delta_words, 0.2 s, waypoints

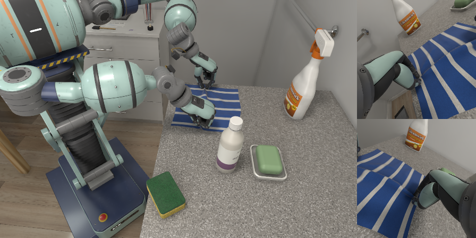R 73 518 515, 3 99 15, 99 -1 -14, 0, tips 16 38 122, 16 55 123, 6 43 66, -10 41 59. L 102 517 718, 1 100 -1, -99 1 15, 0, tips 15 -38 123, 16 -56 124, 7 -44 67, -10 -41 60. Camera 531, 0 70 72, 100 0 0

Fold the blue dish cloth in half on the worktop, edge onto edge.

R down 2 tipaway 0 open 7t499493502i499507502m500501505r500499506 L right 1 down 3 away 1 ccw 1 tipleft 1 open 7t500507501i499493501m500500503r500501506
